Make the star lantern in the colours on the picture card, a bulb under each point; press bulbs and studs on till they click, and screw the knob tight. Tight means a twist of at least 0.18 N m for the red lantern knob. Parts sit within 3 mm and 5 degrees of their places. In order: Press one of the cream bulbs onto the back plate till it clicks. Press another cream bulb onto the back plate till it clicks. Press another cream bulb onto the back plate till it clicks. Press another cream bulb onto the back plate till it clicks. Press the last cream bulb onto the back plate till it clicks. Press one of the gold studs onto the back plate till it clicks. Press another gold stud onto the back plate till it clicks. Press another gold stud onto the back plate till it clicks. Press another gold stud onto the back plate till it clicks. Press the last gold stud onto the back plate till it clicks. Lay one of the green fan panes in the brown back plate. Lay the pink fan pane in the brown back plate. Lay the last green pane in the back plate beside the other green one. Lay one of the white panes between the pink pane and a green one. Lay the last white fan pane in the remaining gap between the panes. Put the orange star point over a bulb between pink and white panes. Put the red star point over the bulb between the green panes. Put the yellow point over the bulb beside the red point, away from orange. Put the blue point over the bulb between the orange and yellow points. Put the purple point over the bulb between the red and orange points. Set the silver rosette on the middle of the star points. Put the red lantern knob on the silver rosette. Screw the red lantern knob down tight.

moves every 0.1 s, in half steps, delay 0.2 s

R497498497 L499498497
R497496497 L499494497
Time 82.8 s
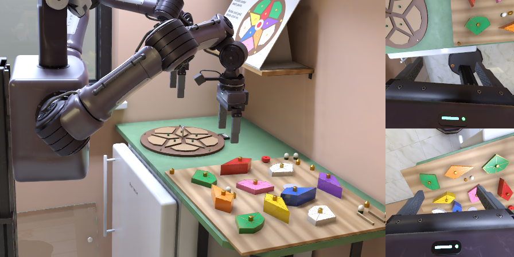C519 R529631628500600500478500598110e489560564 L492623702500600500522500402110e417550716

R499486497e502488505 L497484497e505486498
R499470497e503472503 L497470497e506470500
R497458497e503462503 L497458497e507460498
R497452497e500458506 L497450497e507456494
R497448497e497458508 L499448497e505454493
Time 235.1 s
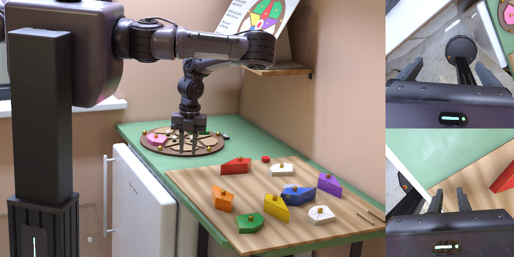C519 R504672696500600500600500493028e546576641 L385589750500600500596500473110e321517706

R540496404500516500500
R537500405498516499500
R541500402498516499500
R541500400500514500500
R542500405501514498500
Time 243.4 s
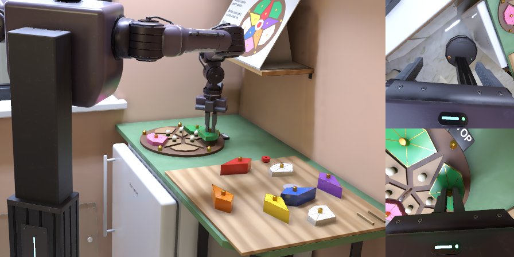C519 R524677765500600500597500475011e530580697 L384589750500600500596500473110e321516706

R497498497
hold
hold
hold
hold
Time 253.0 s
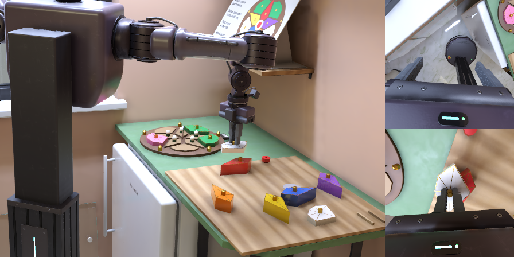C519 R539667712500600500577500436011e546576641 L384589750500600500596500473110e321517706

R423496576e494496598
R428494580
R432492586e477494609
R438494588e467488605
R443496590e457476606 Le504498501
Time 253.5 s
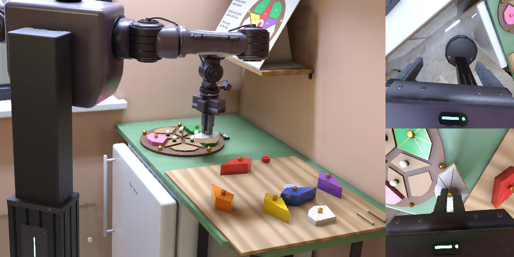C519 R518666734500600499576500436011e545575667 L385589750500600500596500473110e321517706

R441500591e446466606
R441500591e437478600
R442500587
R443498584
R440496587
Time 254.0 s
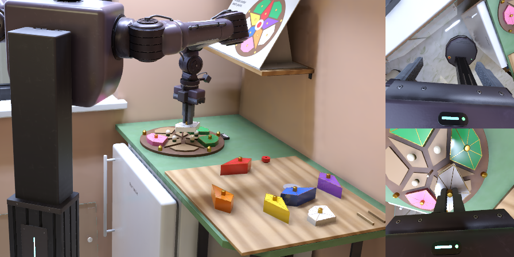C519 R501667760500600499576500436011e531569696 L384589750500600500596500473110e321516706

R437498590
R441506585
R451514576
R467528554
R482540532
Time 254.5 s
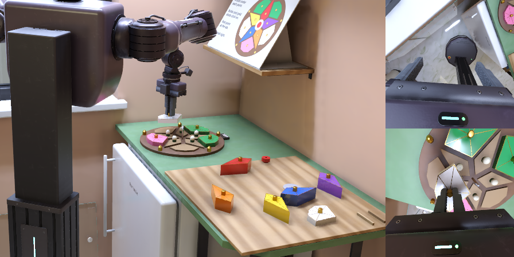C519 R485668784500600499577500436011e508573716 L384589750500600500596500473110e321516706

R498540512
R504532501
R505518498
hold
hold
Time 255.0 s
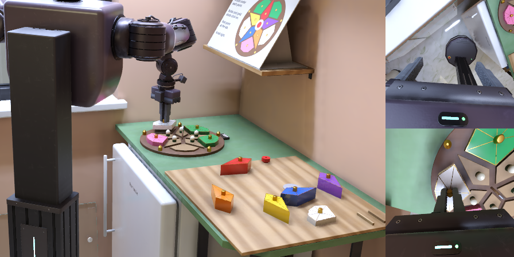C519 R481677792500600500577500436011e492581723 L384589750500600500596500473110e321516706

hold
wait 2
R503498491
hold
hold
R502498494
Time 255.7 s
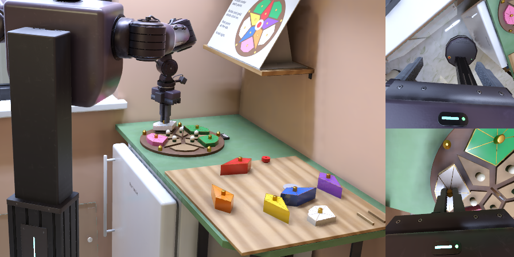C519 R481678791500600500577500436011e493581722 L384589750500600500596500473110e321516706

hold
hold
R501502496
R502508494
R503508492
R504502495
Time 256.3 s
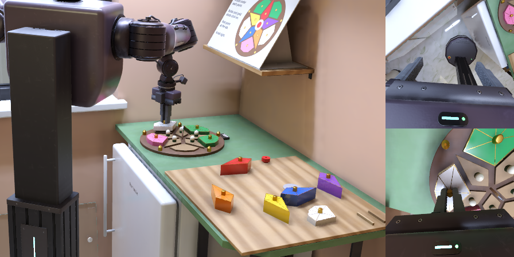C519 R482678791500600500577500436011e493581722 L384589750500600500596500473110e321516706

R501502496
R500506496
R500508494
R500508494
R502508494
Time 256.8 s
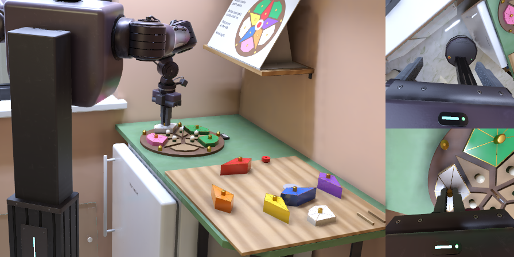C519 R482680791500600500576500436011e493583722 L384589750500600500596500473110e321516706

R502506494
hold
R502500494
hold
hold
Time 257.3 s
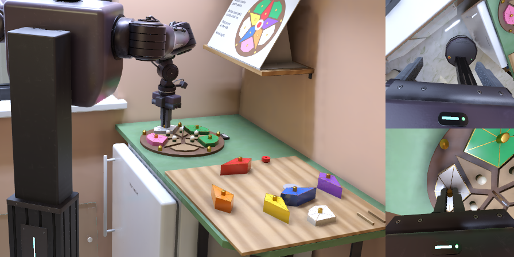C519 R482682791500600500577500436011e492584722 L384589750500600500596500473110e321516706

R502500494500500500514
R502500494500500500513
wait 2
R501492496
R502474494
R504458489500502500500
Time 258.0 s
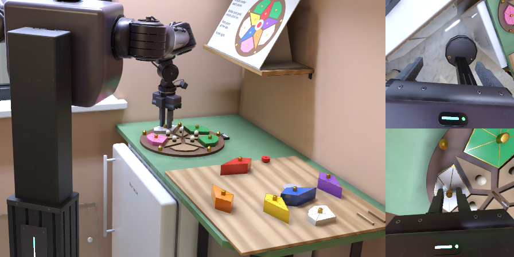C519 R482682791500600500577500436024e492584722 L384589750500600500596500473110e321516706

R513452477500506500500
R527458461500514500500
R544472438500524500500
R557482416500530500504e597482446
R561490410499532502500
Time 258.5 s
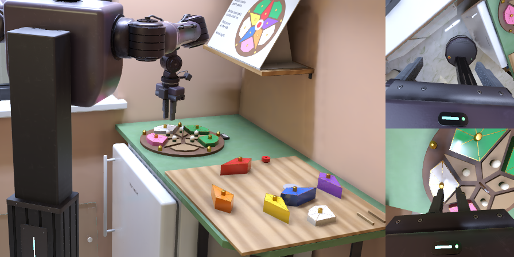C519 R486672785500600500571500430024e503577719 L384589750500600500596500473110e321516706

R560496407499534502500
R557500408500534500500
R556502412498534499500
R556502412497534501500
R556500408500532500500
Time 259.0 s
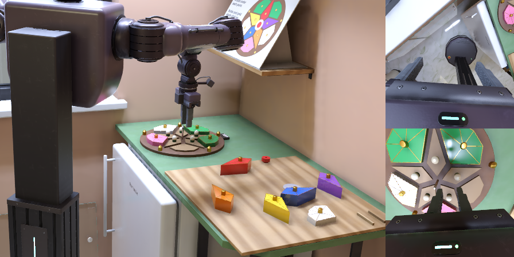C519 R503670760500600500545500411028e529575699 L384589750500600500596500473110e321516706

R558498406500532500500
R559498409500534500500
R558496413498534499500
R557496415498534499500
R555498416500534500500
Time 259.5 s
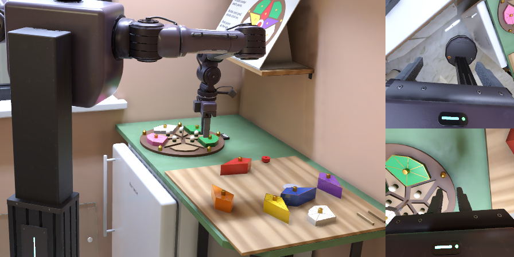C519 R520670735500600500514500401028e543576673 L384589750500600500596500473110e321516706

R558498413500534500500
R560498413500532500500
R562500414500532500500
R561498412500534500500
R559496409498534499500
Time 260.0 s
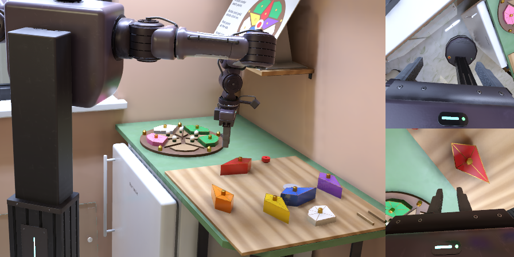C519 R537670712500600501481501402028e546576646 L385589750500600500596500473110e321516706

R557498408498534499500e477502423
R557500410500534500500e471506428
R559500411500534500500e469504433
R559500411500534500500e469502439
R555500409500532500500e472498449
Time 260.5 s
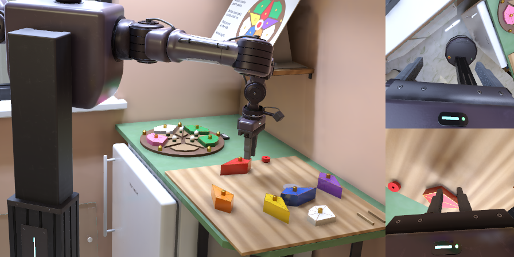C519 R554670687500600500450500413028e540576621 L385589750500600500596500473110e321517706

R555500409500532500500e475488457
R557500410500534500500
R557500410498534499500
R558496413499534497500e485478482
R558496413501534498500
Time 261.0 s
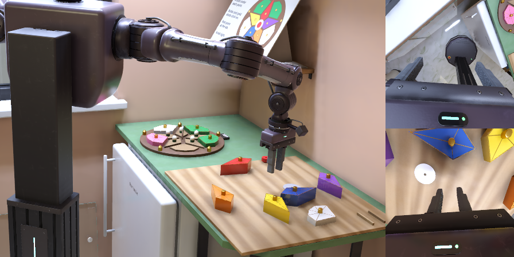C519 R571671662499600500425500434028e532574607 L385589750500600500596500473110e321516706

R558498413500534500500
R555502414500534500500
R555504414498534499500
R555506416498532499500
R549518426501528498500e513514516
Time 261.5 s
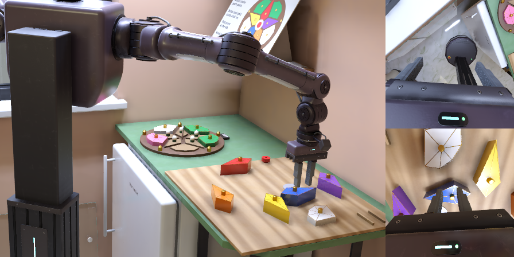C519 R588671637499600501407500463028e530571604 L385589750500600500596500473110e321516707

R537526439501522498500e515520518
R520526465500512500500
R504522484498504499500
hold
hold
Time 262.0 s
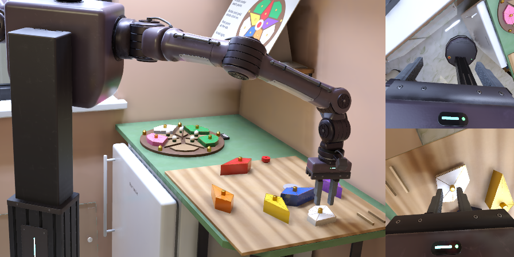C519 R598677622499600501402499482028e533574608 L385589750500600500596500473110e321516706

hold
hold
hold
hold
R495500502
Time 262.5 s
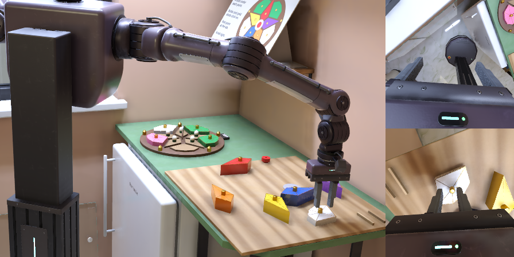C519 R598678622500600500402500482028e533574609 L385589750500600500596500473110e321516706

hold
R496498500
hold
hold
R494504500
R492512499
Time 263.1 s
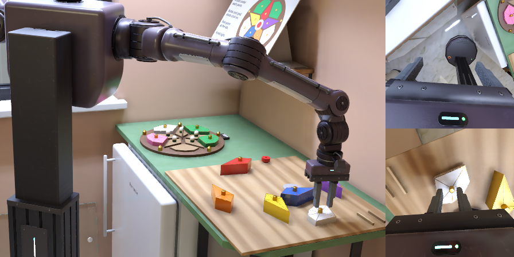C519 R598678622500600500402500482028e533574608 L385589750500600500596500473110e321516706

R492512497
R496510499
R496508499
R496506499501500498472
R496504499
